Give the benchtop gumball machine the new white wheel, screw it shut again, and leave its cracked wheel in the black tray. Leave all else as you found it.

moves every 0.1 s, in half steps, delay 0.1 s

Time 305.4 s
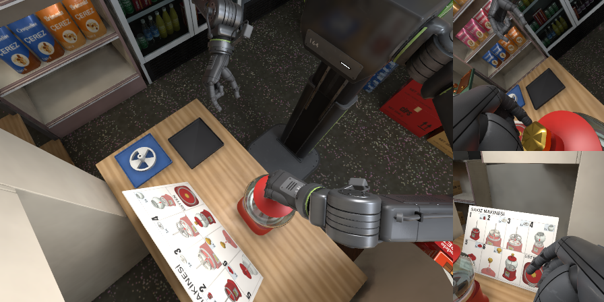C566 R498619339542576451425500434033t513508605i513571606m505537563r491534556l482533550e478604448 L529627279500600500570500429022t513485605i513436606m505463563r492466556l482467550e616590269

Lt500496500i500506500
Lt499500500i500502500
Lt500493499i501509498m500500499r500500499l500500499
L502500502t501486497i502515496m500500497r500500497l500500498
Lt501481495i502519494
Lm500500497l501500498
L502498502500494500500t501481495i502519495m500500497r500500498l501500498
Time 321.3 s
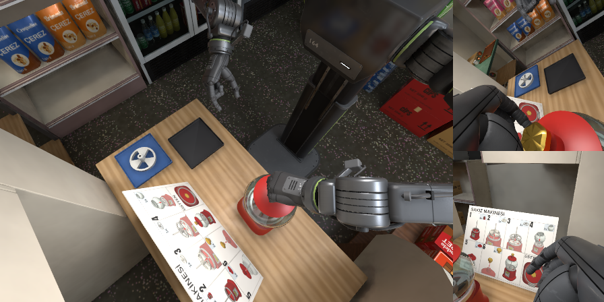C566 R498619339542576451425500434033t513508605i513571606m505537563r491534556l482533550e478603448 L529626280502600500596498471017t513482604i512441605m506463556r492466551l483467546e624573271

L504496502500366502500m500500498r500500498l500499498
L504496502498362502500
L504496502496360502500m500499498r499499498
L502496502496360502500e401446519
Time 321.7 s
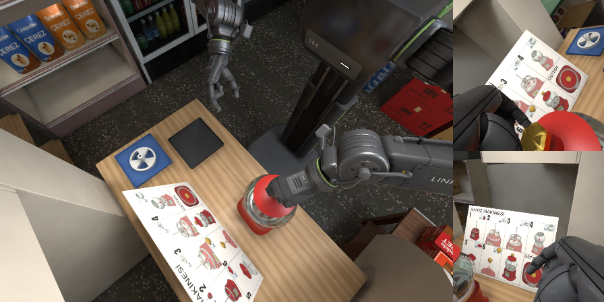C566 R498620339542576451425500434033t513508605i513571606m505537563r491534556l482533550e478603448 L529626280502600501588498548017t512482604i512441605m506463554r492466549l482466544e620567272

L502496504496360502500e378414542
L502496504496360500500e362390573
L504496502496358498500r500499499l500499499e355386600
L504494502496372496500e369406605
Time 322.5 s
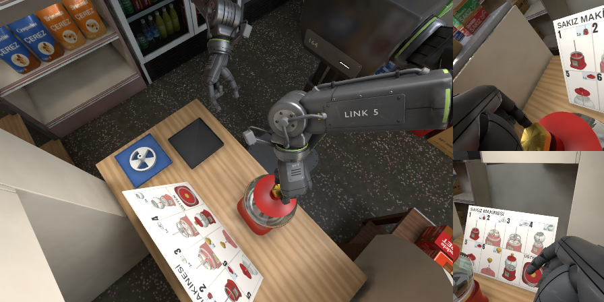C566 R498620339542576451425500434033t513508605i513571606m505537563r491534556l482533550e478603448 L529626280500600500476500597018t511482604i512441605m506462553r491465547l482465543e589544291

hold
L502498502500512500500t503484496i503518495r500499500e501488510
L502498502500530500500t501493499i501508499
L502498502500568500500t500501500i500499500r500501500
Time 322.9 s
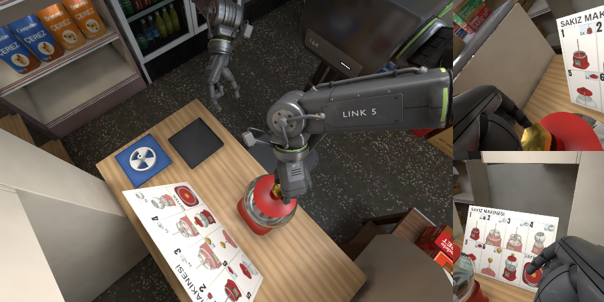C566 R498619339542576451425500434033t513508605i513571606m505537563r491534556l482533550e478603448 L529626279500600500479500598018t512482604i512441605m506462553r492464547l482465543e589543292

L502500502500604500500r500501500e584520452
L502500502500628500500t499502500i500499500e620564416
L502500502500636500500t499502500i500499500e637608401
L504500500500638502500t499504500i500498500e639636409
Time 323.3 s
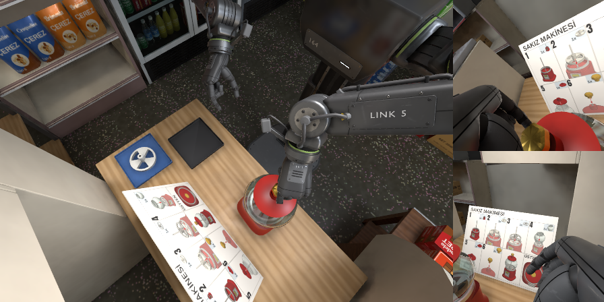C566 R498619339542576451425500434033t513508605i513571606m505537563r491534556l482533550e478603448 L529626280501600501538499592021t512484604i512438606m506462553r492465547l482465543e606551280

L506498498500638502500t500506500i501493499m500501504r500500503l500500502e623630435
L506498496500636504500t501504500m500500505r500501503l500501503
L504498498500636504500i501496500m500500505r500501506l500502505
L500498498500634504500m499500505l500501503
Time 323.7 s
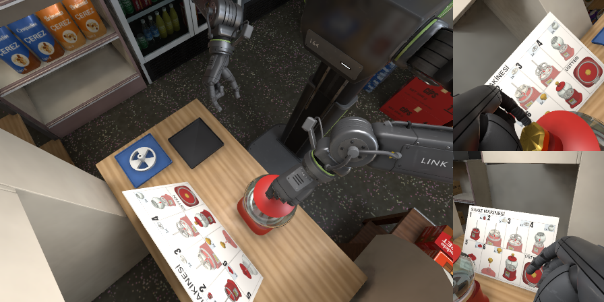C566 R498619339542576451425500434033t513508605i513571606m505537563r491534556l482533550e478603448 L529626280502600500594498535029t512489605i512432605m506463556r492466550l482466545e624568272

L498498498502632504500i500501500m499500504l500500503
L498498498502634504500m500501504r500500502l501500501
L498496502504634504500r500500502l501500502
L498496506506604504500e442530493
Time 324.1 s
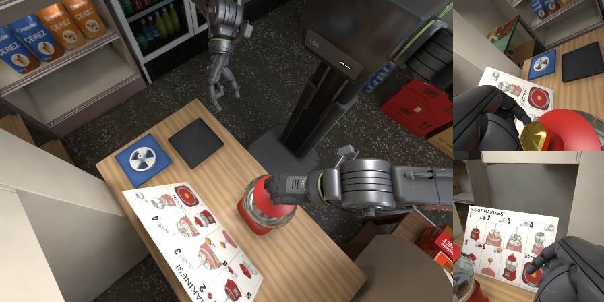C566 R498619339542576451425500434033t513508605i513571606m505537563r491534556l482533550e478603448 L529626279502600498591497458029t512489604i513432605m505463561r492466554l482467548e621577270

L500496506506560504500
hold
hold
L502498504
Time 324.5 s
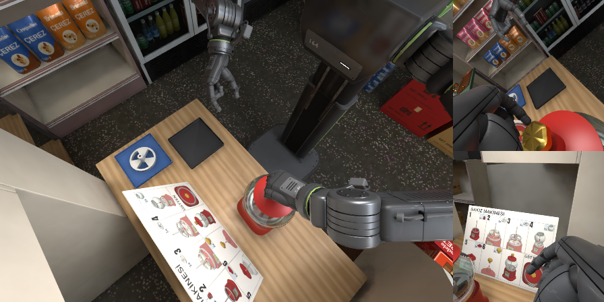C566 R498619339542576451425500434033t513508605i513571606m505537563r491534556l482533550e478603448 L529626279500600500570500428029t512489604i512432605m506464562r492466555l482467550e617578270

hold
Lt500495500i500505500
hold
Lt500495500i500505500
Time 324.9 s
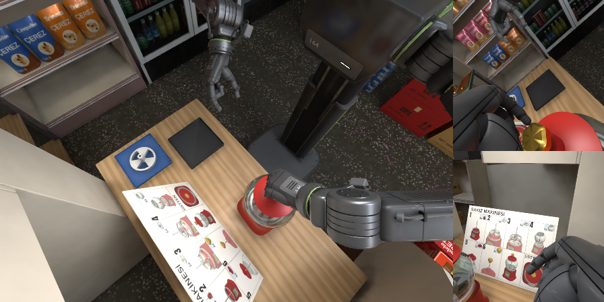C566 R498619339542576451425500434033t513508605i513571606m505537563r491534556l482533550e478603448 L529626280500600501570500428026t513488605i512434605m506464562r492466555l482467550e616578270

Lt500496500i500505500
Lt500496500i500505500
Lt500496500
L502500502500494500500t500498500i500502500
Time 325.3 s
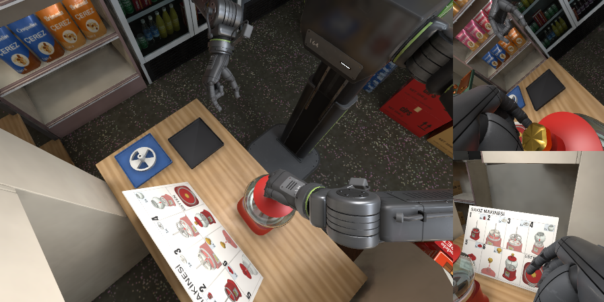C566 R498619339542576451425500434033t513508605i513571606m505537563r491534556l482533550e478603448 L529626280500600501570500428020t512484605i512439605m506464562r492466555l482467550e616578270

L502500502498482500500t501491498i501509498m500500499r500500499l500500499
L502498502498460500500t501484496i502516496m500500497r500500497l500500498
L504498500498422500500e542474506
L504498500500390500500t502491498i501510498m500500497l501500498
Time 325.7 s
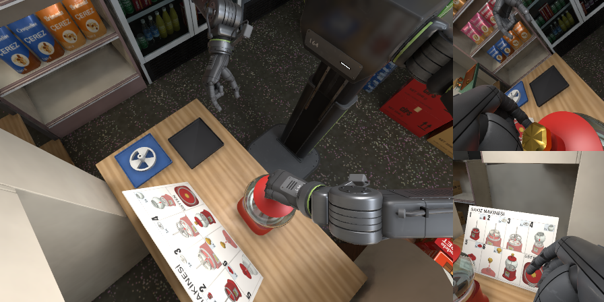C566 R498619339542576451425500434033t513508605i513571606m505537563r491534556l482533550e478603448 L529626280500600500577500436018t512482604i513440605m506464561r492466554l482467549e618578270

L504496502500372502500t502491498i501511498m500500497r500500498l501500498
L504496504500368502500t502488498i502513497r500500498e517460511
L502496504500366502500t502486497i502516496m500500497r500500498l500500498
L502496502500362502500t503485496i503518495r500500498l500500498
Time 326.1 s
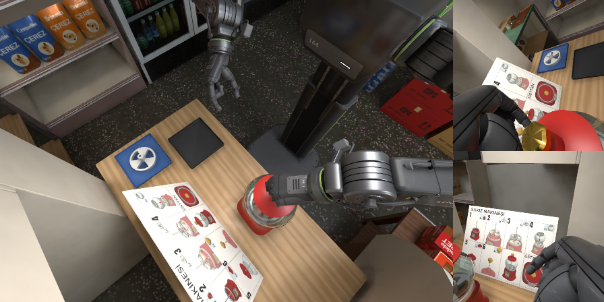C566 R498619339542576451425500434033t513508605i513571606m505537563r491534556l482533550e478603448 L529626279502600500600498509017t511481604i513439605m506464557r492466551l483467546e625570272

L502496502498360504500m500500497r500500498
R502498504 L500496504496358502500r500500498l500499498e399448519
L500496506496360500500m500499498r500499498e376420541
L500496504496360498500e361396569
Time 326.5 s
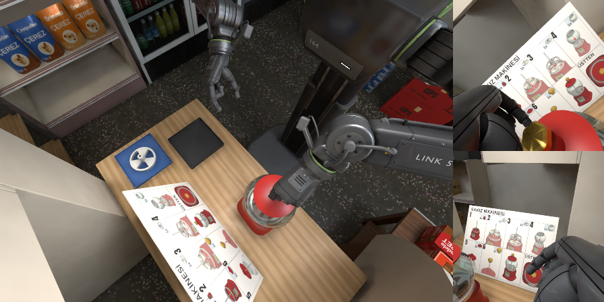C566 R498619339542576451425500434033t513508605i513571606m505537563r491534556l482533550e478603448 L529626279500600502560498580017t511481604i513440605m506464554r492466549l482466544e611561275

L500496504496358498500e357390596
L500494504496372498500t505484496m500499499r500499499l500499499e369408603
L500492502496414498500
L500494502496456498500
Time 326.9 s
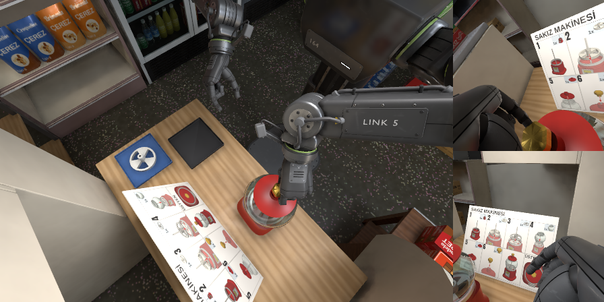C566 R498619339542576451425500434033t513508605i513571606m505537563r491534556l482533550e478603448 L529626280500600501487499599017t511481604i513440605m506462553r492465548l482465543e591546289

hold
hold
Lt506484496r499499499
Lt506485497i501514496r499499500
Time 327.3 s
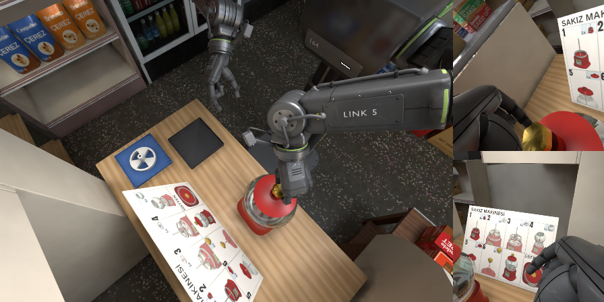C566 R498619339542576451425500434033t513508605i513571606m505537563r491534556l482533550e478603448 L529626280500600500475500597018t511482604i513441605m506462552r492465547l482465543e589545291

L500496500500510500500t502493499i500507499e500490508
L500498500500524500500t499500500i501500500r501501500e508486508
L500500500500556500500t499501500i501499500r501501500
L500500502500594500500t500501500i501498500e570508462
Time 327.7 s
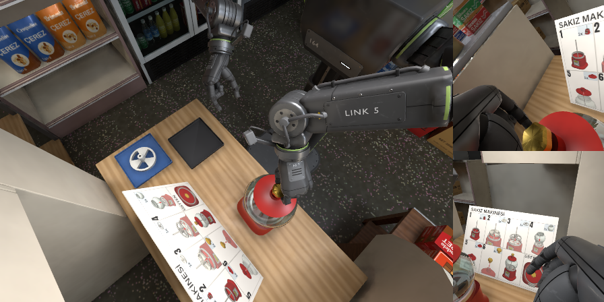C566 R498619339542576451425500434033t513508605i513571606m505537563r491534556l482533550e478603448 L529626280500600500483500599020t511483604i513439605m506462552r492465547l482465543e591543291

L502500502502622500500t500502500i500498500e610550424
L504500502502636500500t500504500i500496500e635596403
L504500500500638502500t501505500i500494500m500501504r500501501l500502502e639630407
L506498496498638504500m500502506r499501505l500502505
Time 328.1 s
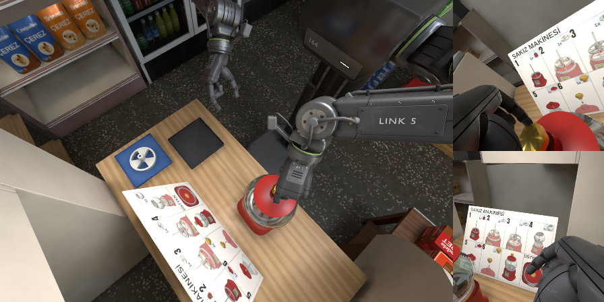C566 R498619339542576451425500434033t513508605i513571606m505537563r491534556l482533550e478603448 L528626280501600501542498591023t511485604i513436605m506462552r492465547l482465542e605550281

L504498496498638504500i499498500m500501507r499501504l500501503
L502496498500636504500m500500506l500499504
L498496500500634504500r500499503l501500503e539566482
L498496498500632504500l501501503
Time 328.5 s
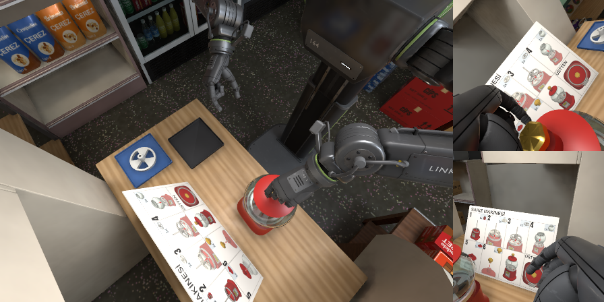C566 R498619339542576451425500434033t513508605i513571606m505537563r491534556l482533550e478603448 L529627280502600500595498531028t512489604i513432605m506464560r491466551l482466546e623565273

L500498498502634504500m500500501r500499503
L500498500504638504500r500500502
L498496504504616504500l500500501
L498496506504574504500
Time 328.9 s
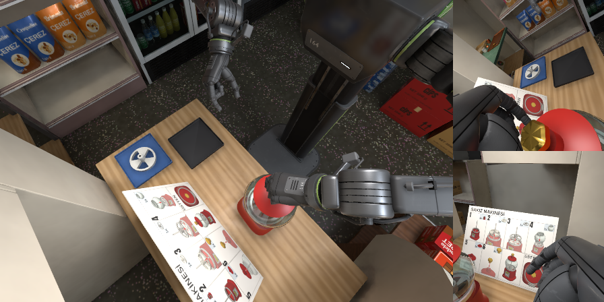C566 R498619339542576451425500434033t513508605i513571606m505537563r491534556l482533550e478603448 L529626279502600498584498446028t512489604i512433605m506463562r492466555l482467549e619577270

Lr500501501
hold
hold
hold
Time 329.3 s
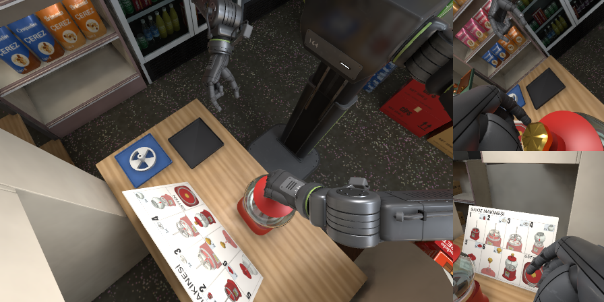C566 R498619339542576451425500434033t513508605i513571606m505537563r491534556l482533550e478603448 L529626280500600500570500428028t512489604i512433605m506463562r492466556l482467550e617579270

Lt500497500i500503500
Lt500495500i500505500
Li500505500
Lt500495500i500505500
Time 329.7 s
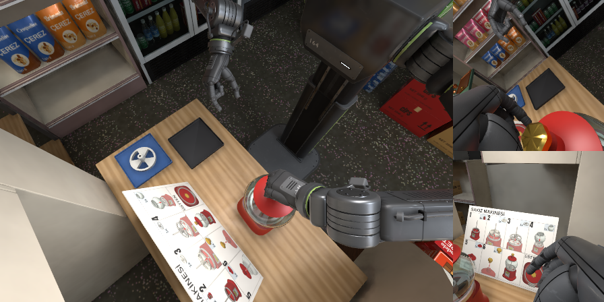C566 R498619339542576451425500434033t513508605i513571606m505537563r491534556l482533550e478603448 L529626279500600500570500428025t512487604i512435605m506463562r492467556l482467550e616579270

Lt500496500i500505500
Lt500496500i500505500
Lt501498500i501504500
Lt501492498i501509498m500500499r500500498l500500498
Lt502486497i502515496m500500497
Lt501484497i502516496r500500497l501500498
L502498502500498500500t501483496i502517495m500500497l501500498
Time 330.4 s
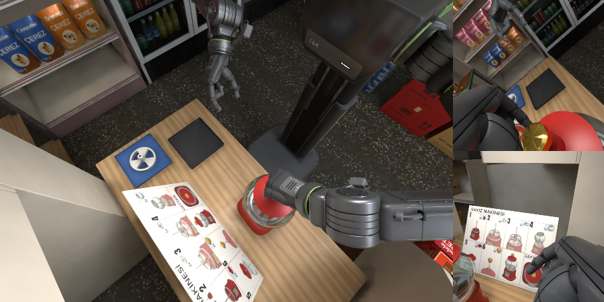C566 R498619339542576451425500434033t513508605i513571606m505537563r491534556l482533550e478603448 L528626279500600500570500428018t512482604i512440605m506463559r492467554l482467548e616579270

L504498502500488500500t502483496m500500497r500500498
L504498502500470500500r500500498l500500498
L504498502500432500500m500500497r500500498l500500498e538480504
L504498500500396500500t503482495i503518495r500500498
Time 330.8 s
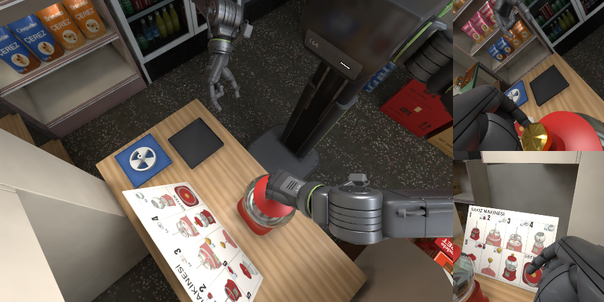C566 R498619339542576451425500434033t513508605i513571606m505537563r491534556l482533550e478603448 L529626279501600500581499442017t512482604i512441605m506463556r492467551l482467546e620578270

L504496502500376502500m500500498r500500498l500500498
L504496504500368502500m500500498r500500498
L502496504500366502500t502483496r500499498l500499498e498466508
L502496504498362502500
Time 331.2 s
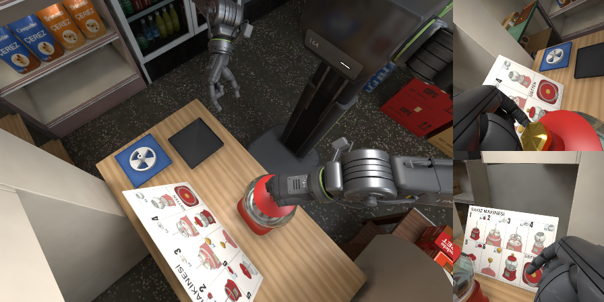C566 R498619339542576451425500434033t513508605i513571606m505537563r491534556l482533550e478603448 L529626279502600501599498513017t511481604i512440605m506463554r492467549l482467544e625571272

L500496502498360504500m500499499e438464507
L500494504496358504500e409446517
L500496504496360502500r500499499l500499499e384418536
L500496504496360500500e365394563
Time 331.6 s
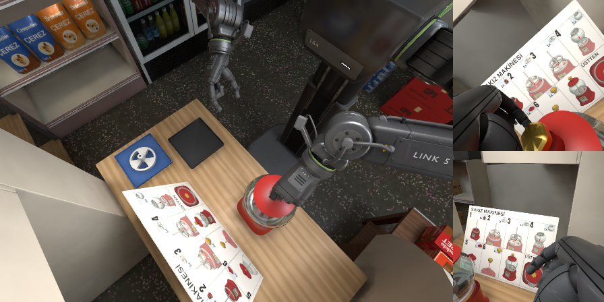C566 R498619339542576451425500434033t513508605i513571606m505537563r491534556l482533550e478603448 L529626280500600502565498576017t511481604i512440605m506462553r492466548l482466543e618566273

L500496502496360498500e357384592
L502494502496364498500e360398610
L500494502496398498500t505483496r499499499e396432588
L500494502
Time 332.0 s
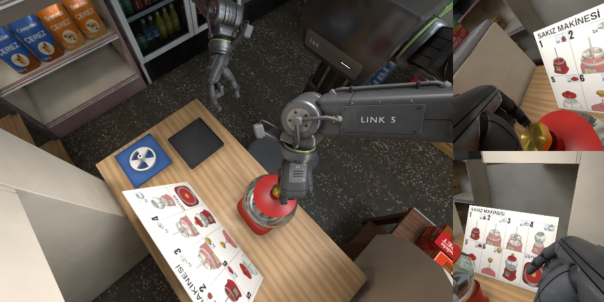C566 R498619339542576451425500434033t513508605i513571606m505537563r491534556l482533550e478603448 L529626280500600501484499599017t510481604i512440605m506462553r492465547l482465543e591545289

L502494500
L502494500498494500500
hold
hold
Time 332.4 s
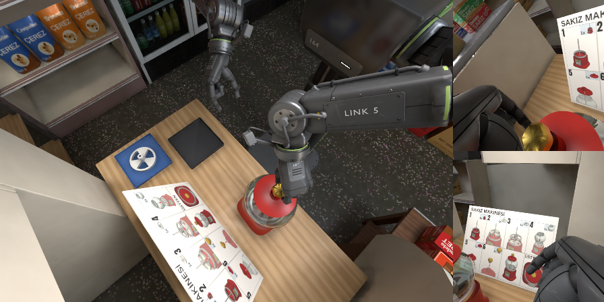C566 R498619339542576451425500434033t513508605i513571606m505537563r491534556l482533550e478603448 L529626280500600500475500597018t511482604i512441605m506462553r491464547l482465542e588544292

hold
L500498500500512500500t502490498i501510498e502492506
L500500500500530500500t500499500i500501500
L500500500500568500500t500501500i500499500
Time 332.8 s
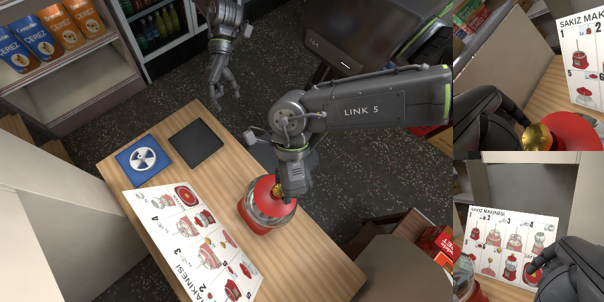C566 R498619339542576451425500434033t513508605i513571606m505537563r491534556l482533550e478603448 L529626280500600500479500598018t511482604i512440605m506462553r491464547l482465542e589543292

L500500500500604500500t500502500i500499500e585520449
L500500502500628500500t500502500i500499500e620564416
L502500502500638500500t500503500i501498500e639608401
L504498500500640502500t501506500i501494500m500501503r500501502l500500501e638628413
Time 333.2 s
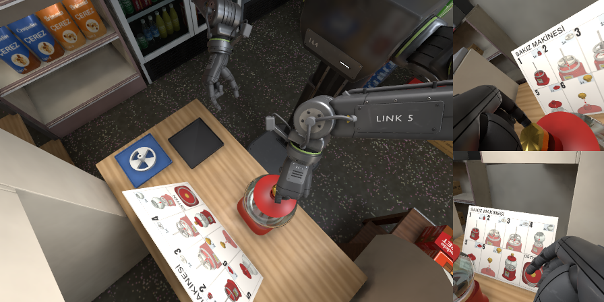C566 R498619339542576451425500434033t513508605i513571606m505537563r491534556l482533550e478603448 L528626280501600501548499588022t511485604i512437606m506462553r491464547l482465542e606551280

L506498496500638504500t501505500i501494500m500501506r500501505l500502504e625624437
L506498496500636504500t501503500i500496500m500502506r500501504l500501503
L504496496500634504500i500499500m499500505l501501505
L500496498500634504500m499500504r500502503
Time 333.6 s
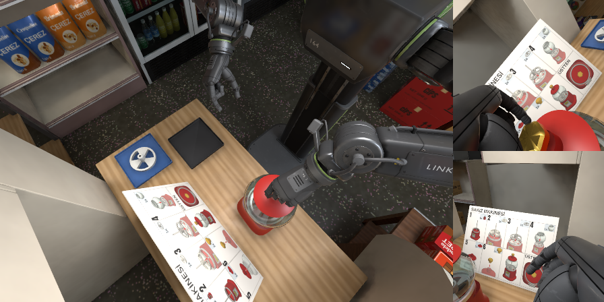C566 R498619339542576451425500434033t513508605i513571606m505537563r491534556l482533550e478603448 L529626280503600500597497525028t512489604i513432605m506464559r491466551l482466546e624568272

L498496500500634504500l501501503
L498496500502636504500m500500502r500501503l500501502
L498496502504634504500l500500501
L498496504506604506500l500500501
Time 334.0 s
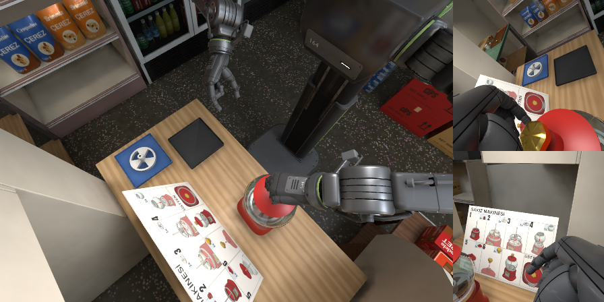C566 R498619339542576451425500434033t513508605i513571606m505537563r491534556l482533550e478603448 L529626279502600498586497449029t512489604i513432606m505464562r491467554l482467549e621576270

Lr500499501
L500498506502524502500
hold
hold
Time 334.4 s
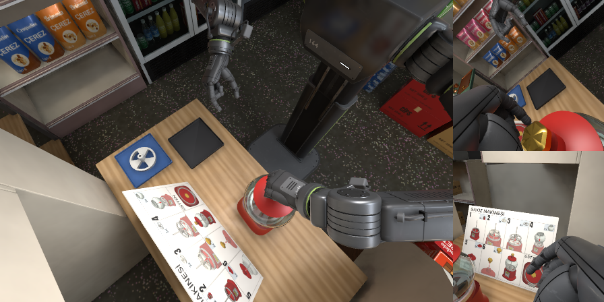C566 R498619339542576451425500434033t513508605i513571606m505537563r491534556l482533550e478603448 L529626280500600500570500428029t512489604i513432606m505464562r491466555l482467550e617579270

L502498502
Lt500495500i500504500
Li500505500
Lt500495500i500505500
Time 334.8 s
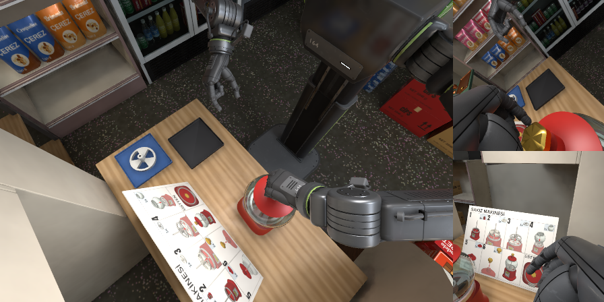C566 R498619339542576451425500434033t513508605i513571606m505537563r491534556l482533550e478603448 L529626280500600500570500428024t512486605i513435606m505464562r491466555l482467550e616579270

Lt500496500i500506500
Lt500496500i500506500
Lt500496500i500506500
Lt500498499i500503499
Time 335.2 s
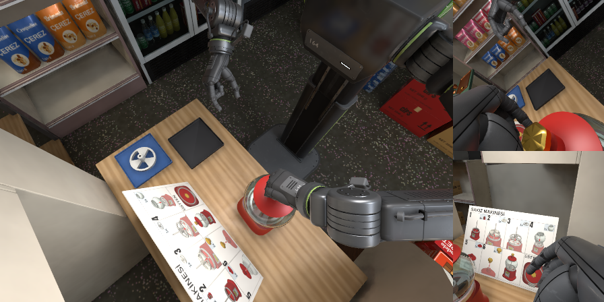C566 R498619339542576451425500434033t513508605i513571606m505537563r491534556l482533550e478603448 L529626280500600500570500428019t512483604i512439606m505464562r491466555l482467550e617579270

Lt501492498i501510497m500500499r500500499l500500499
Lt501485496i502516495m500500497r500500497l501500498
Lt501482496i502518495
L502498502500494500500m500500497l501499498
L502498502500482500500m500500497r500500498l501500498
L502498500500458500500r500500498e524484503
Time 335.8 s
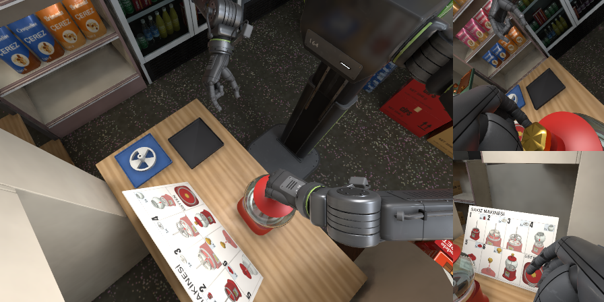C566 R498619339542576451425500434033t513508605i513571606m505537563r491534556l482533550e478603448 L529626280500600500572500431017t512482604i512441605m505464558r492466552l483467547e617578270

L502498500500422500500m500500497r500500498l500500498
L504498500500390500500
L504498500500372502500i503518495m500500497r500500498l500500498
L504498502500368502500
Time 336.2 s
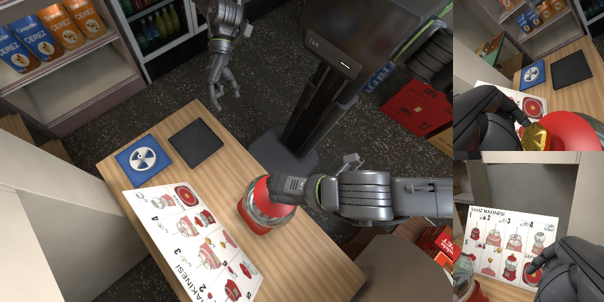C566 R498619339542576451425500434033t513508605i513571606m505537563r491534556l482533550e478603448 L529626280502600500598498480017t512481604i512440605m505464555r492466550l482467545e625573271

L502496502500366502500e486464509
L502496502498362502500m500499499r500499499l500499499
L502496502496360502500
L502496502496358502500e403448519
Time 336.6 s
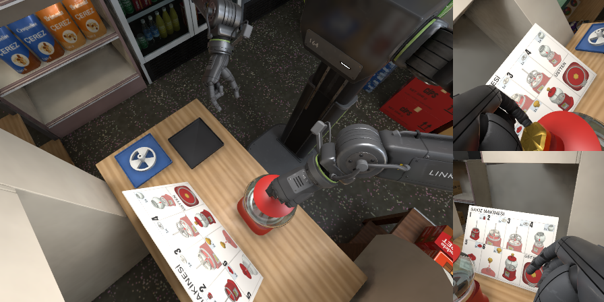C566 R498619339542576451425500434033t513508605i513571606m505537563r491534556l482533550e478603448 L529626280501600502582498557017t511481604i513440605m505463553r492466548l482466544e620567272

L502496502496360502500e380420540
L502496502496360500500t504484496m500499499r500499499l500499499e363396569
L504496502496360498500e357390596
L504494502496372496500e369408603
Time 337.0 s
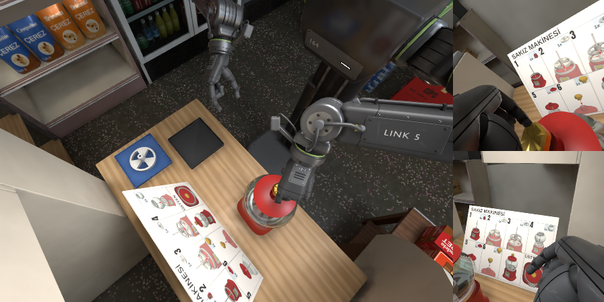C566 R498619339542576451425500434033t513508605i513571606m505537563r491534556l482533550e478603448 L529626280499600502513498599018t511481604i513441605m505462553r492465548l482465543e600552282

L502494502496414498500
L502494502496456498500r499499499
hold
hold
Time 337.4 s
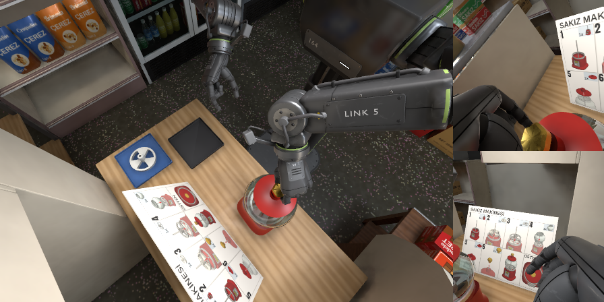C566 R498619339542576451425500434033t513508605i513571606m505537563r491534556l482533550e478603448 L529626280500600500476500597018t512482604i513441605m505462552r491464547l482465543e589545291

hold
L502498502500512500500t503484496i502515496e501488510
L502500500500530500500t501493499i501507499
L502500500500568500500t500501500i500499500
